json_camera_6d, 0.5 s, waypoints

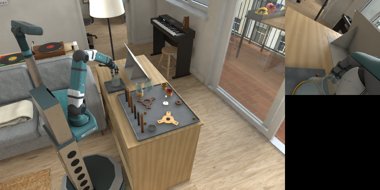R -253 -185 1823, 3 79 62, 34 -59 73, 40, tips 15 14 125, 21 69 126, 4 68 126. Base. Camera 1094, -4 -79 -62
{"arm": {"position": [-0.253, -0.185, 1.823], "rotation": [-0.938, -0.187, 0.290, 0.344, -0.587, 0.733], "gripper": 0.040, "thumb": [0.015, 0.014, 0.125], "index": [0.021, 0.069, 0.126], "middle": [0.004, 0.068, 0.126]}, "base": [0.000, 0.000, 0.000]}

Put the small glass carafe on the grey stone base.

{"arm": {"position": [-0.254, -0.184, 1.824], "rotation": [-0.939, -0.188, 0.289, 0.343, -0.587, 0.733], "gripper": 0.057, "thumb": [0.015, 0.004, 0.125], "index": [0.021, 0.084, 0.126], "middle": [0.004, 0.081, 0.126]}, "base": [0.000, 0.000, 0.000]}
